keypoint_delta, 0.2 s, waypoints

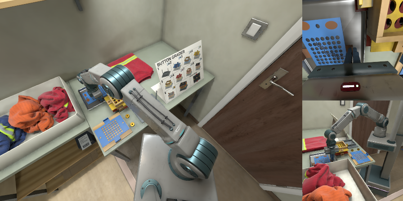R -366 684 450, 0 100 0, 62 0 -79, 3. Base. Head 6 57. Camera 703, 0 84 54, 100 0 0

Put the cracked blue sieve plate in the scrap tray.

R500499500492499511507499492 B500500500 E497500
